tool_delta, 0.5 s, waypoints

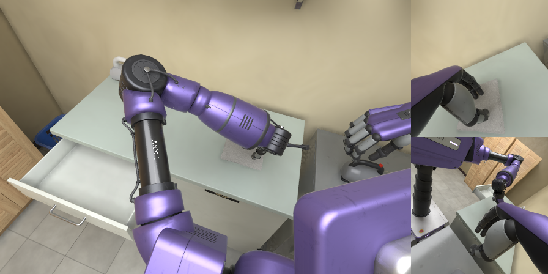R 657 677 499, 0 100 0, -100 0 0, 45, tips 27 46 218, 37 118 219, 7 118 219, -22 119 213, -48 122 191. L 280 859 657, 1 100 10, 11 10 -99, 53, tips 26 -41 218, 36 -121 219, 7 -121 219, -22 -122 213, -48 -126 191. Camera 1807, 4 77 64, 100 -6 0

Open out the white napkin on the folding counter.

R499500500500500500500t500500500i500500500m500500500r500500500l500500500 L500532504505497491493t500497500i500501500m500500500r500501500l500501500
